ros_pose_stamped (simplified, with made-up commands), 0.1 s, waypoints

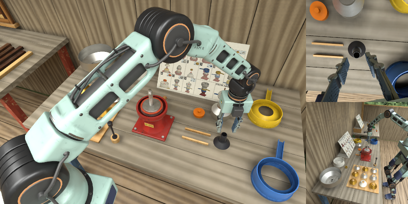R 460 -419 105, -1 0 -100, 17 -98 0, 48. Base. Camera -82 -286 815, 65 20 -73, 23 -97 -7
pose: {position: {x: 0.4605, y: -0.4191, z: 0.1050}, orientation: {x: -0.996, y: -0.087, z: 0.004, w: 0.001}}
gripper: {position: 0.0477}
base: {forward: 0.0000, left: 0.0000, turn_left: 0.000}

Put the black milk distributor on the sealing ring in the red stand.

pose: {position: {x: 0.4605, y: -0.4191, z: 0.0850}, orientation: {x: -0.996, y: -0.084, z: 0.001, w: 0.001}}
